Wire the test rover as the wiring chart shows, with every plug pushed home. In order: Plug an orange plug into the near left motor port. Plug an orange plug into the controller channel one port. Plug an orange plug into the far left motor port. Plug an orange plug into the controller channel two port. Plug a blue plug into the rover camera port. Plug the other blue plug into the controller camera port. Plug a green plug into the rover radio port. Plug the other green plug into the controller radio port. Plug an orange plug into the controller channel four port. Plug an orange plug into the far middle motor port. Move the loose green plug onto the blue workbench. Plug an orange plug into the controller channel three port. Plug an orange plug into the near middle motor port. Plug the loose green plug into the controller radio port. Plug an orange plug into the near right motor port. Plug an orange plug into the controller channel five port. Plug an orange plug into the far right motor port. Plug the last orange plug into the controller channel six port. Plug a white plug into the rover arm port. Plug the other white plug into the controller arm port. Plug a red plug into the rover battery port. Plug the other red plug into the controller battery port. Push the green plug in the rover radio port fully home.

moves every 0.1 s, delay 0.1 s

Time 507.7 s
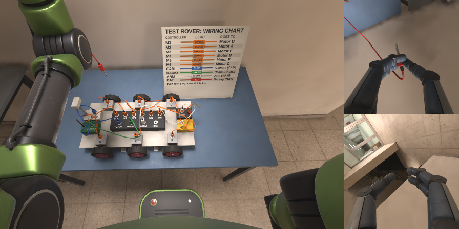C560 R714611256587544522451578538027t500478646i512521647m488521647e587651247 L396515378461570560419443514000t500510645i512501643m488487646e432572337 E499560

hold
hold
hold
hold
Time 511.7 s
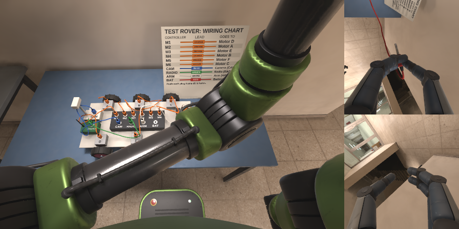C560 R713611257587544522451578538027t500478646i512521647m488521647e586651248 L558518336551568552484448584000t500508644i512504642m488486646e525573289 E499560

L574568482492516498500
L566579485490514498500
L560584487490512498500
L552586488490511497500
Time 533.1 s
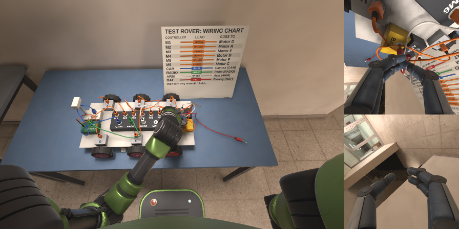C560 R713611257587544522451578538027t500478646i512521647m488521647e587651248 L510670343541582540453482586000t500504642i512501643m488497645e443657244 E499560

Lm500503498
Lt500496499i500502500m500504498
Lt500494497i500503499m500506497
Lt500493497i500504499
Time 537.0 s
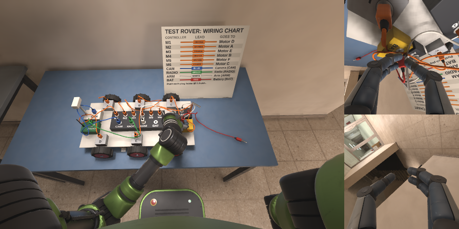C560 R713611257587544522451578538027t500478646i512521647m488521647e587651248 L510676342537578550439480577007t500515645i512494648m488487647e441657242 E499560

Lt500487494i500511494m500510496
Lt500476487i500520488m500519491
L500498500t500469481i500525484m500525487
L500496501t500472483i500522487
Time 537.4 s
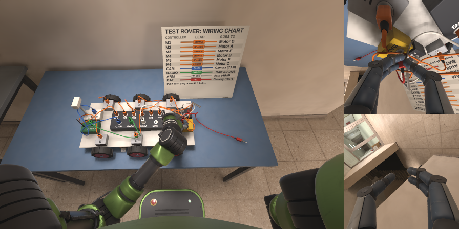C560 R713611257587544522451578538027t500478646i512521647m488521647e587651248 L510676342537579549439481577000t500509643i512504642m488487646e441657242 E499560

L500494501t500476485m500527486
L500492500t500476486i500514492
L500490500
L500489499
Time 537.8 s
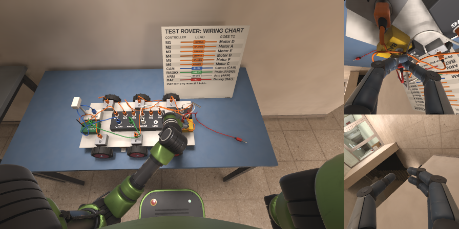C560 R713611257587544522450578538027t500478646i512521647m488521647e587651248 L510675342537579549439481577000t500508642i512505642m488487646e441657242 E499560

L499490499
L499492498t500481490i500510493m500524488
L499493499t500487494i500506496m500519491
L499494499t500492497i500501499m500515494
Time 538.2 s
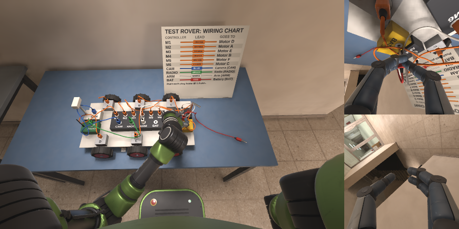C560 R713611257587544522451578538027t500478646i512521647m488521647e587651248 L510672343537578550439480577000t500509643i512505642m488487646e442657243 E499560

L499496499t500492497
L499497499
hold
hold
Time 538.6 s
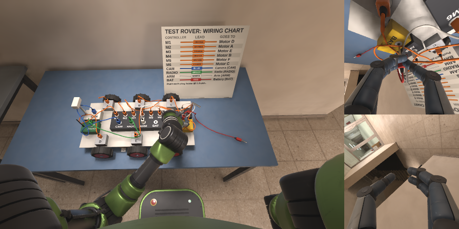C560 R713611257587544522451578538027t500478646i512521647m488521647e587651248 L510671343537578550439480577000t500510643i512503643m488487647e442657243 E499560

hold
L496501497501500496500
L493503494502500493500
L489504492502500493500
L486502492
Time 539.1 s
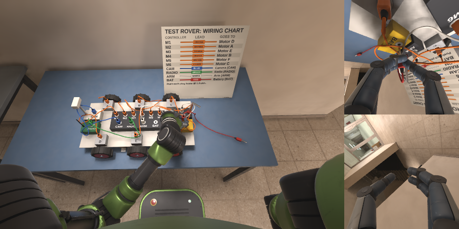C560 R713611257587544522450578538027t500478646i512521647m488521647e587651248 L509671342541576550438482577000t500510643i512503643m488487647e441657241 E499560

L483501491
L482499490
L481500489
L481499490
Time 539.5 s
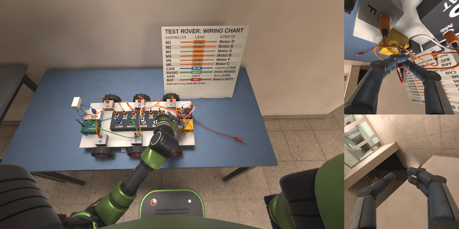C560 R713611257587544522450578538027t500478646i512521647m488521647e587651248 L504672339543575551438483577000t500510643i512503643m488487647e435656235 E499560

L482500491
L486500493
L491500495
L496500498
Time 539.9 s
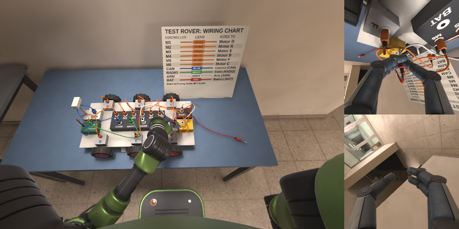C560 R713611257587544522451578538027t500478646i512521647m488521647e587651248 L500672337543575551438483577000t500510643i512503643m488487647e433656232 E499560

L504499502
L512497507
L519496511
L523496513
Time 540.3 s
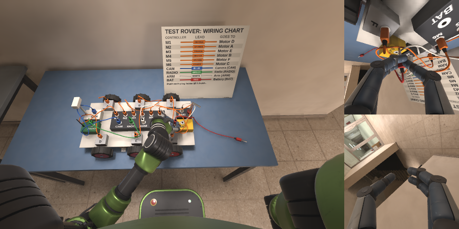C560 R713611257587544522451578538027t500478646i512521647m488521647e587651248 L501671338543575551438483576000t500510643i512503643m488487647e433656233 E499560

L522498512
L519499510
L513499506t500492497m500516493
L508499503
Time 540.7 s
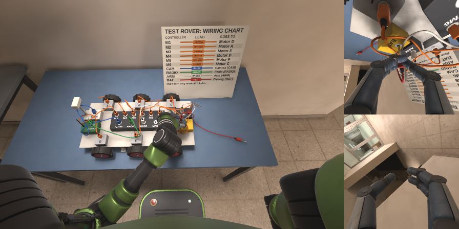C560 R713611257587544522450578538027t500478646i512521647m488521647e587651248 L509671342542575551438483576000t500510644i512503643m488487647e439657240 E499560

hold
hold
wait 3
L498502501501500500500
L497504503
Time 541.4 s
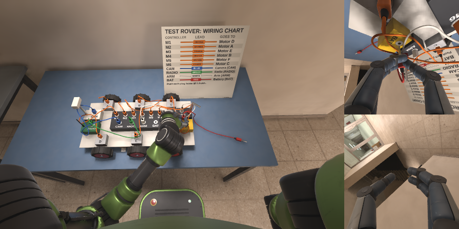C560 R713611257587544522451578538027t500478646i512521647m488521647e587651248 L510671342542575551438483576000t500510644i512503643m488487646e440657241 E499560

L494505506
L492503508501500500500
L490501510
L489500512
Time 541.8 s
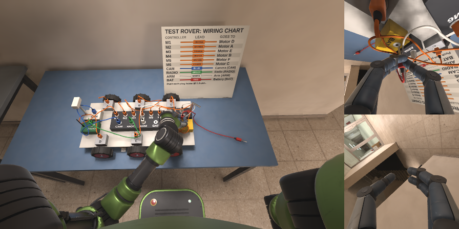C560 R713611257587544522450578538027t500478646i512521647m488521647e587651248 L509672344542574552438482576000t500510644i512503643m488487646e440657240 E499560

L488499513
L487499513
L488499510
L490500508
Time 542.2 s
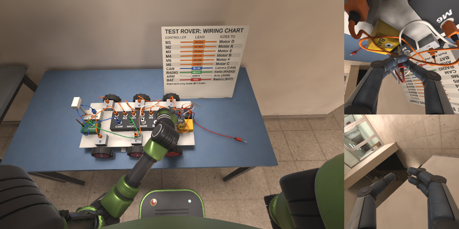C560 R713611257587544522451578538027t500478646i512521647m488521647e587651248 L505672349542574552438482576000t500510644i512503643m488487646e441657241 E499560

hold
hold
L502498495
L507497490
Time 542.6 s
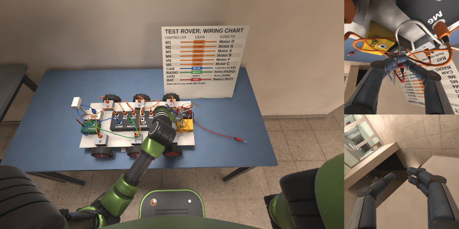C560 R713611257587544522451578538027t500478646i512521647m488521647e587651248 L503672350542574552438482576000t500510644i512503643m488487646e441657241 E499560

L511497484
L513498482
L513499482
L511499484
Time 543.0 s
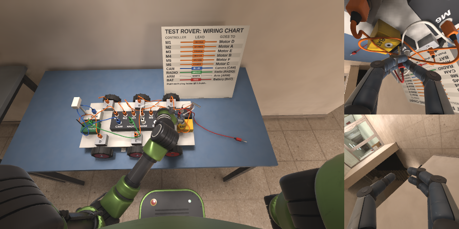C560 R713611257587544522451578538027t500478646i512521647m488521647e587651248 L506672347542574552438482576000t500510644i512503643m488487646e440657240 E499560

L508499488
hold
hold
L500500498
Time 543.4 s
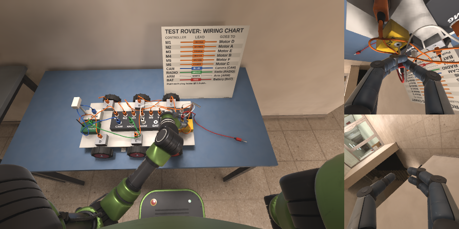C560 R713611257587544522451578538027t500478646i512521647m488521647e587651248 L510672342542574552438482576000t500510644i512503643m488487646e439657240 E499560

hold
Lt500492497i500504498m500517492
hold
hold
hold
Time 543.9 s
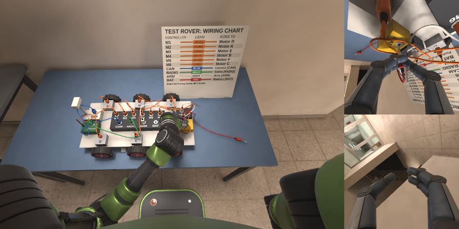C560 R713611257587544522451578538027t500478646i512521647m488521647e587651248 L510672342542574552438482576000t500511644i512504643m488488646e439657240 E499560

hold
L499499500500500501500
L500500500500500503500
L500502500
L500505500
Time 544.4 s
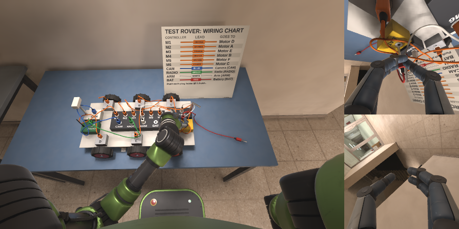C560 R713611257587544522451578538027t500478646i512521647m488521647e587651248 L510672342541575552438481576000t500511644i512504643m488488646e440657241 E499560

L500507500
L500509500
L499511500t500489496i500504498m500517492
L499513499t500486494i500507497m500519491
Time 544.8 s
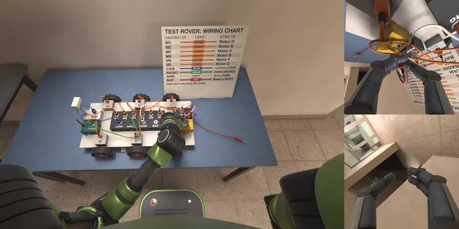C560 R713611257587544522451578538027t500478646i512521647m488521647e587651248 L510673343541575552438480576000t500511644i512504643m488488646e440657241 E499560

L499510500i500506497m500518492
L499510499t500490496i500504498m500515493
L499512499t500487494i500506496m500518491
L499512500t500484492i500508495m500520490
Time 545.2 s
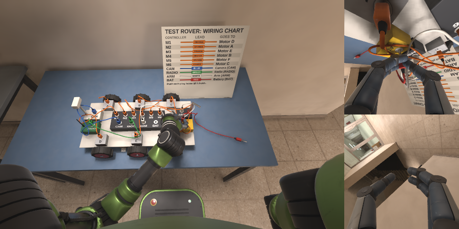C560 R713611257587544522451578538027t500478646i512521647m488521647e587651248 L510676343540575552438480576000t500510644i512504643m488489645e439657240 E499560

L499510500t500480490i500511493m500523488
L500510500t500478488i500512492m500525487
L500511500t500475486i500514491m500527485
L500511501
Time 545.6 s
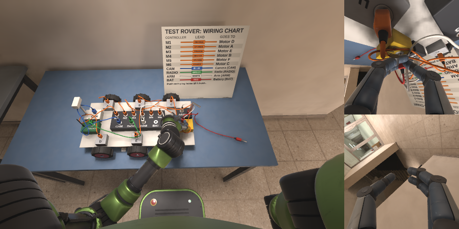C560 R713611257587544522451578538027t500478646i512521647m488521647e587651248 L510679343541575553438480576000t500510644i512506642m488488645e439657240 E499560

L500510501m500528485
L500509500
L500510500
hold
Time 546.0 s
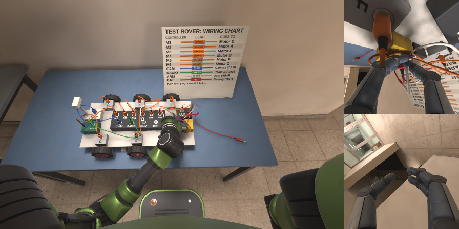C560 R714611257587544522451578538027t500478646i512521647m488521647e587651249 L510680343541575553438480576000t500510643i512507641m488488645e439657240 E499560

hold
Lt500473484m500524489
hold
L500509500
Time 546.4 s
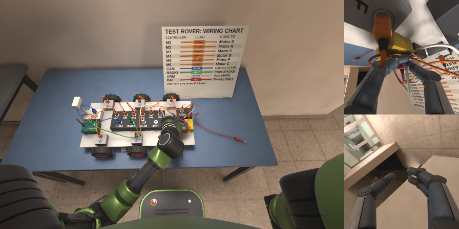C560 R714611257587544522451578538027t500478646i512521647m488521647e587651249 L510680343541574553438480576000t500509643i512507641m488488646e439657240 E499560

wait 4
L500510501
hold
L500511501
hold
hold
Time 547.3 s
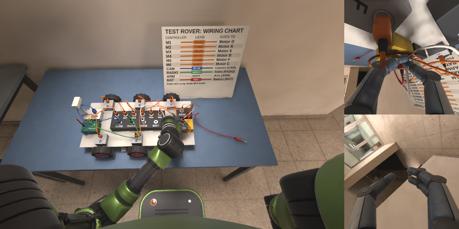C560 R714611257587544522451578538027t500478646i512521647m488521647e587651249 L510680343541574553438480576000t500509643i512507641m488487646e439657240 E499560

L500505500t500476486i500511493m500524489
L500501500t500482491i500508495m500518493
L500500501t500494497i500503498m500506498
L500500501t500501500i500499500m500499500
Lt500502500i500498500m500498500
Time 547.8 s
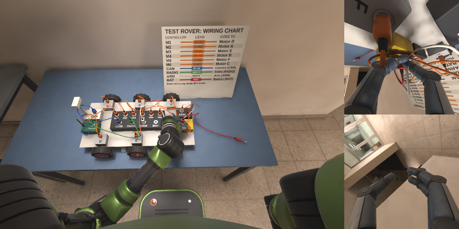C560 R713611257587544522450578538027t500478646i512521647m488521647e587651248 L510680343541575552438480576000t500510643i512506642m488487646e439657240 E499560

Lt500503500i500497500m500497500
Lt500503500i500496500m500497500
Lt500506501i500482503m500494500
Lt500505502i500481504m500497500
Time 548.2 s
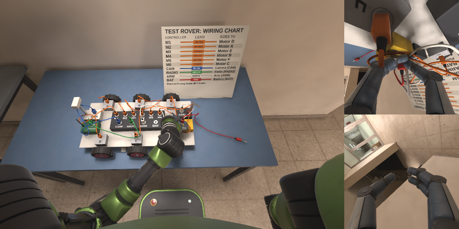C560 R713610257587544522451578538027t500478646i512521647m488521647e587651248 L510680343540575552438480576002t500512643i512504641m488484646e439657240 E499560

Lt500505502i500479505m500499500
Li500479505
L500500499499500501500t500502501i500482504
L500497499496500503500i500483504
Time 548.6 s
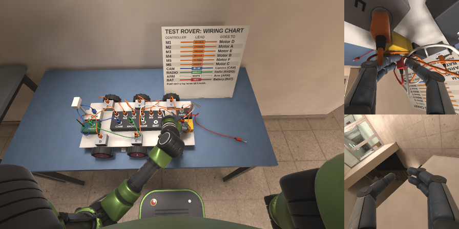C560 R713611257587544522451578538027t500478646i512521647m488521647e587651248 L510680343540575552438480576017t500518645i512487644m488481646e439657240 E499560

L500493500493499507500i500485504
L502489501488499513500i500486504
L503486501484498518500
L504486501482498519500i500501501
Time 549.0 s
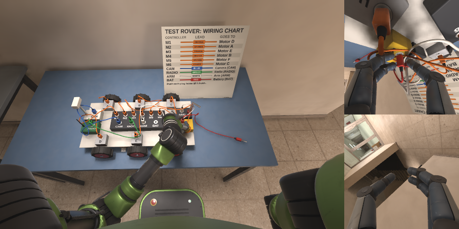C560 R713610257587544522451578538027t500478646i512521647m488521647e587651248 L510678343535581548439481577024t500519645i512474648m488481646e442657243 E499560

L503488501482498518500i500509499
L501492501486499514500i500510498
L500495500490499510500t500496500m500504500
Lt500495500i500508499m500505500
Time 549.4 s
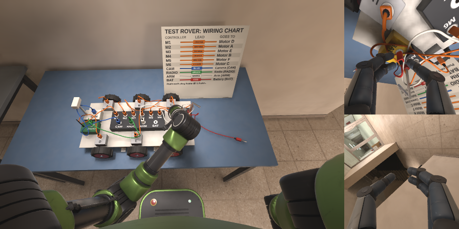C560 R713611257587544522450578538027t500478646i512521647m488521647e587651248 L511675343517593532441484579023t500519645i512478648m488481646e454656255 E499560

Lt500495500
L499500499499500501500t500495500i500505500m500505500
Lt500495500i500505500m500505500
Lt500495500i500505500m500505500
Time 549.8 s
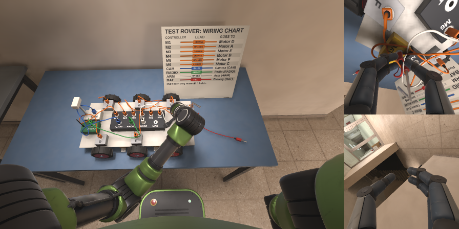C560 R713610257587544522451578538027t500478646i512521647m488521647e587651248 L511674343512595527441485580011t500514646i512485647m488486647e457655257 E499560

Lt500495500i500505500m500505500
Lt500495500i500505500m500505500
L499499499t500500499i500505500m500505500
Lt500501500i500505500m500503500
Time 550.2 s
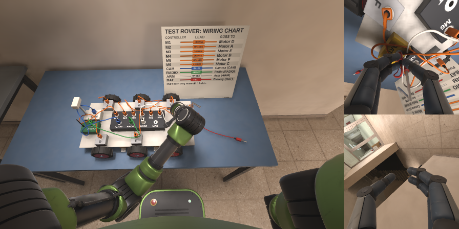C560 R713611257587544522451578538027t500478646i512521647m488521647e587651248 L511674343512596527442485580001t500509646i512491647m488491647e457655258 E499560

Lt500494498i500503499m500504498
L499502500t500485494i500507496m500509496
L500504500t500478489i500512493m500516492
L500506499t500478488i500513493m500518491
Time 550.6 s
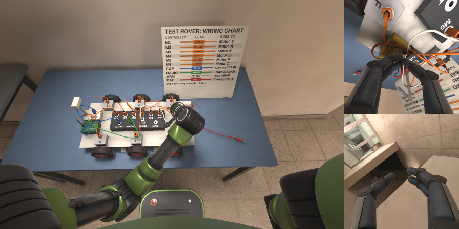C560 R713611257587544522451578538027t500478646i512521647m488521647e587651248 L511674343512596527442485580000t500507645i512495645m488491647e457655258 E499560

L500507499i500512494
L499509499
L499510500
hold
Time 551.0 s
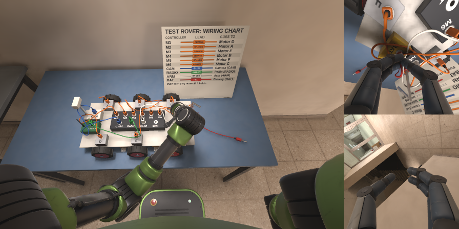C560 R713611257587544522451578538027t500478646i512521647m488521647e587651248 L511675344513595527441485579000t500507645i512496645m488491647e457655258 E499560

hold
hold
Lt500476486i500514493m500521490
Lt500473483i500516491m500524488
R499499501 Li500517491
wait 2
L499510500
L498510500
